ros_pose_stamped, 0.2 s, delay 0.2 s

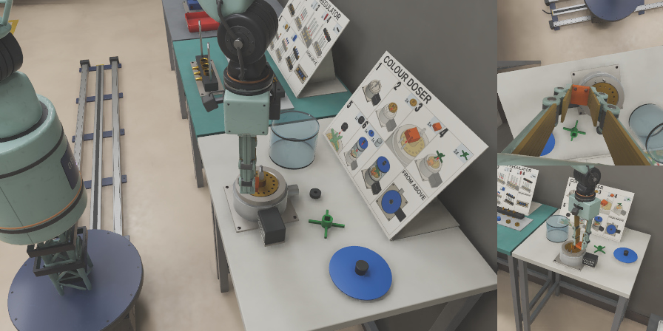R 584 -355 155, 0 -1 -100, 30 96 -1, 35. Base. Camera 426 -978 786, 18 71 -68, 97 -24 1
pose: {position: {x: 0.5844, y: -0.3550, z: 0.1552}, orientation: {x: 0.150, y: 0.989, z: -0.005, w: 0.002}}
gripper: {position: 0.0348}
base: {forward: 0.0000, left: 0.0000, turn_left: 0.000}

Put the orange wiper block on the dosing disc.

pose: {position: {x: 0.5857, y: -0.3114, z: 0.1476}, orientation: {x: 0.018, y: 1.000, z: 0.001, w: 0.000}}
gripper: {position: 0.0000}
